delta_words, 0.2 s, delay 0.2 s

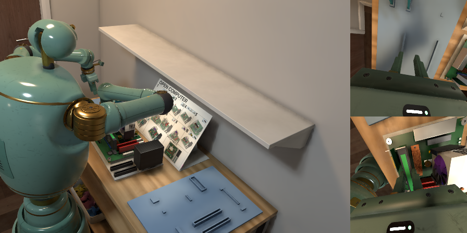R -226 857 1193, 0 100 1, 84 0 54, 18. L -358 818 1497, 16 98 12, 58 0 -81, 29. Base. Camera 964, 6 53 85, 99 -11 0

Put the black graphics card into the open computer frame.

R left 1 down 5 away 2 tipaway 0 close 9 L right 0 B500500500
